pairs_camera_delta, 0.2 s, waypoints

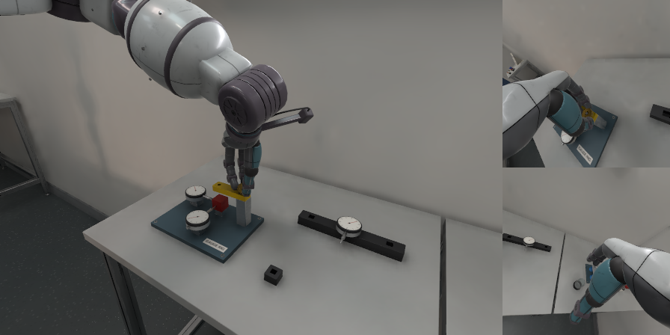R 247 57 203, 0 89 45, 81 -27 53, 119, tips 21 -13 152, 30 130 154, 6 130 155. L -19 38 624, 0 89 45, 36 42 -83, 16, tips 22 -37 152, 31 -76 155, 5 -71 153. Camera 439, 0 -89 -45

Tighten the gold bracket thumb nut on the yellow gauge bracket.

R: position x=+0 y=+0 z=+0 index index_x=+0 index_y=+0 index_z=+0 middle middle_x=+0 middle_y=+0 middle_z=+0 | L: position x=+0 y=+0 z=+0 rotation rx=+0.0 ry=+8.9 rz=+4.5 grip=-15 thumb thumb_x=+3 thumb_y=-27 thumb_z=-9 index index_x=-2 index_y=+23 index_z=-9 middle middle_x=+0 middle_y=+6 middle_z=-2
